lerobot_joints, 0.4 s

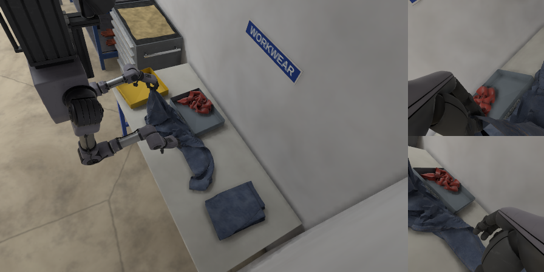R joints -13 -6 115 6 -64 -19, 410 -215 1107, 5 1 -100, 97 25 5, 83, tips 15 -2 124, 25 96 126, 5 96 125, -15 95 122, -38 95 107. L joints -1 2 102 17 -53 -18, 512 243 1118, 22 -6 -97, -94 26 -22, 0, tips 12 -41 123, 21 -49 125, 5 -51 127, -11 -47 122, -28 -48 109. Torso joints 793. Base. Camera 20 -924 2415, 39 43 -81, 86 -48 16
{"right_j1.pos": -12.6, "right_j2.pos": -6.4, "right_j3.pos": 114.6, "right_j4.pos": 5.8, "right_j5.pos": -63.6, "right_j6.pos": -19.1, "right_grip.pos": 86, "right_thumb_x.pos": 15.2, "right_thumb_y.pos": -1.9, "right_thumb_z.pos": 124.2, "right_index_x.pos": 25.0, "right_index_y.pos": 96.0, "right_index_z.pos": 125.5, "right_middle_x.pos": 5.0, "right_middle_y.pos": 96.0, "right_middle_z.pos": 125.4, "right_ring_x.pos": -15.1, "right_ring_y.pos": 95.5, "right_ring_z.pos": 122.0, "right_little_x.pos": -38.1, "right_little_y.pos": 94.6, "right_little_z.pos": 106.9, "left_j1.pos": -1.2, "left_j2.pos": 2.3, "left_j3.pos": 102.2, "left_j4.pos": 16.7, "left_j5.pos": -52.9, "left_j6.pos": -18.2, "left_grip.pos": 0, "left_thumb_x.pos": 11.7, "left_thumb_y.pos": -41.0, "left_thumb_z.pos": 123.4, "left_index_x.pos": 20.6, "left_index_y.pos": -49.2, "left_index_z.pos": 125.2, "left_middle_x.pos": 5.0, "left_middle_y.pos": -51.0, "left_middle_z.pos": 126.5, "left_ring_x.pos": -10.8, "left_ring_y.pos": -47.3, "left_ring_z.pos": 122.1, "left_little_x.pos": -28.3, "left_little_y.pos": -48.2, "left_little_z.pos": 108.8, "t1.pos": 792.7, "forward.pos": 0.0, "left.pos": 0.0, "turn_left.pos": 0.0}

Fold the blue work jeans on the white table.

{"right_j1.pos": -12.6, "right_j2.pos": -6.4, "right_j3.pos": 114.6, "right_j4.pos": 5.8, "right_j5.pos": -63.6, "right_j6.pos": -19.1, "right_grip.pos": 87, "right_thumb_x.pos": 15.1, "right_thumb_y.pos": -1.9, "right_thumb_z.pos": 124.2, "right_index_x.pos": 24.8, "right_index_y.pos": 96.1, "right_index_z.pos": 125.5, "right_middle_x.pos": 5.0, "right_middle_y.pos": 95.8, "right_middle_z.pos": 125.7, "right_ring_x.pos": -15.1, "right_ring_y.pos": 95.6, "right_ring_z.pos": 122.0, "right_little_x.pos": -38.2, "right_little_y.pos": 94.2, "right_little_z.pos": 107.2, "left_j1.pos": -2.7, "left_j2.pos": 2.1, "left_j3.pos": 93.7, "left_j4.pos": 18.3, "left_j5.pos": -44.8, "left_j6.pos": -21.8, "left_grip.pos": 0, "left_thumb_x.pos": 20.1, "left_thumb_y.pos": -74.9, "left_thumb_z.pos": 105.1, "left_index_x.pos": 18.6, "left_index_y.pos": -28.0, "left_index_z.pos": 114.5, "left_middle_x.pos": 5.0, "left_middle_y.pos": -38.8, "left_middle_z.pos": 119.6, "left_ring_x.pos": -11.3, "left_ring_y.pos": -47.8, "left_ring_z.pos": 121.8, "left_little_x.pos": -28.7, "left_little_y.pos": -48.9, "left_little_z.pos": 109.7, "t1.pos": 792.7, "forward.pos": 0.0, "left.pos": -0.2, "turn_left.pos": 0.0}
